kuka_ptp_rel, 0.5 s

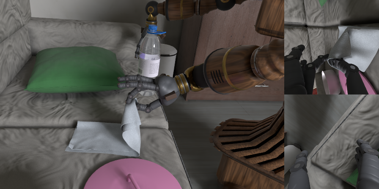R joints 55 -22 24 -12 -81 -70, 671 17 100, 0 0 -100, 0 100 0, 126, tips 0 -75 145, 23 74 147, 0 74 147, -23 74 147. L joints -53 57 122 -38 -65 111, 334 556 143, 64 63 -43, -34 -27 -90, 0, tips 0 7 146, 23 -77 145, 0 -10 148, -23 -78 145. Torso joints 489. Camera -64 1067 514, 52 -72 -46, -78 -61 9

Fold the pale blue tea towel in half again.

R: PTP_REL {A1 -0.12, A2 -0.02, A3 0.25, A4 -0.06, A5 -0.13, A6 -0.02}
L: PTP_REL {A1 11.38, A2 13.00, A3 -11.60, A4 34.43, A5 12.39, A6 -11.87}
